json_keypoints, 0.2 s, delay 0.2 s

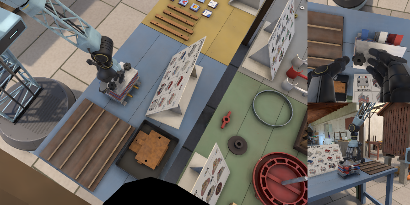R 684 178 150, 0 0 -100, -1 100 0, 53, tips 0 -39 176, 30 36 178, 0 37 178, -30 36 178. Base. Camera 1105 -264 1222, -16 38 -91, 89 45 3
{"arm": {"points": [684.3, 178.3, 270.2, 684.7, 141.7, 150.3, 684.0, 214.4, 150.2], "thumb": [0.0, -39.3, 175.9], "index": [30.3, 36.2, 177.9], "middle": [0.0, 36.8, 178.2], "ring": [-30.3, 35.9, 178.2]}, "base": [0.0, 0.0, 0.000]}

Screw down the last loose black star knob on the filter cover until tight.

{"arm": {"points": [684.1, 178.3, 267.2, 697.4, 144.4, 147.3, 671.2, 211.7, 147.1], "thumb": [0.0, -39.4, 176.0], "index": [30.3, 35.6, 177.9], "middle": [0.0, 36.9, 178.2], "ring": [-30.3, 35.8, 178.1]}}
